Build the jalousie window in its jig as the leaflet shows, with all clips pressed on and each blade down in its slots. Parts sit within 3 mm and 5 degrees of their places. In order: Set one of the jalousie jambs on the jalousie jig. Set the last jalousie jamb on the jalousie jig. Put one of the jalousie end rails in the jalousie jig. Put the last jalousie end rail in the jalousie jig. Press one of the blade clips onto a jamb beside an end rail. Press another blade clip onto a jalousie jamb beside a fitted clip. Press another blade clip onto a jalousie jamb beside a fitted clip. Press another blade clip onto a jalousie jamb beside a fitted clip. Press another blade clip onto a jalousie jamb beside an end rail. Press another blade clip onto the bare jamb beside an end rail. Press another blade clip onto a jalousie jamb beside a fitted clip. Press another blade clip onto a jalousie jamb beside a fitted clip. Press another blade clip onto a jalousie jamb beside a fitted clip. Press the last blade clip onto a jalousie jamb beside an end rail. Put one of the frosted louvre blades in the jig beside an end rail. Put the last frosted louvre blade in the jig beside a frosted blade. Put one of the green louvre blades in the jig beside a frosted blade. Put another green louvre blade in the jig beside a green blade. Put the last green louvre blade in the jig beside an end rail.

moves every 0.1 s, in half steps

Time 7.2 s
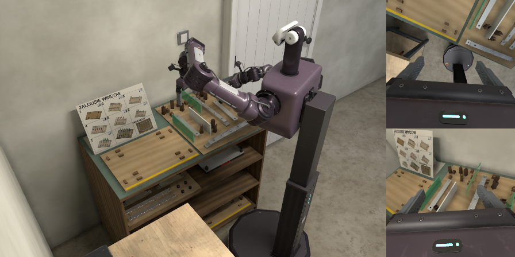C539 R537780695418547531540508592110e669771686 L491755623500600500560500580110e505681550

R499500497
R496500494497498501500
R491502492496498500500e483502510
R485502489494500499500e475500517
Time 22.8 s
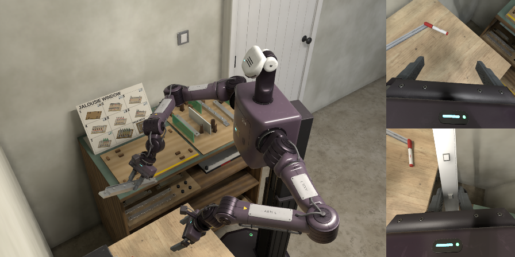C539 R430790510448578466425477562030e478739608 L482792449438577517526500597110e596725413

R478460486492512499500e501522468
R478460490492514499500e503524464
R478460495492516499500e505530463
R477462498492516499500e508534462
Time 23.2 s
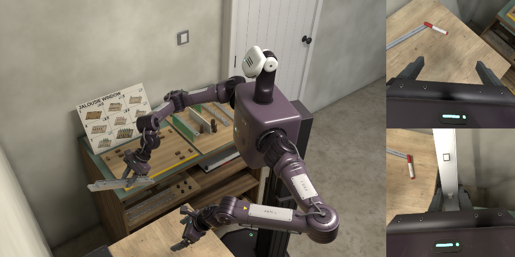C539 R425782507446578467431483571030e478745601 L482792449438577517526500596110e596725413

R478464501492518499500e511538459
R481468505493516501500e515542456
R483472508495514502500e519544456
R481472513493518501500e523542453
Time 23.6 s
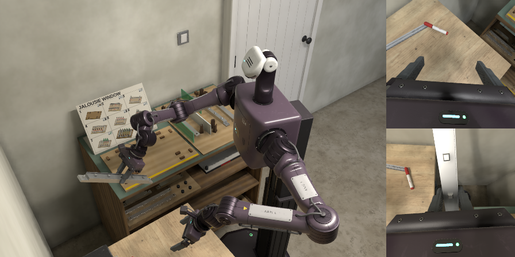C539 R420775507443576470440487579030e481755592 L482792449438577517526500597110e596726413

R473466521491526500500e522534451
R461458535488536501500e523528449
R458456545486540502500e529532454
R466466546488536503500e530536472
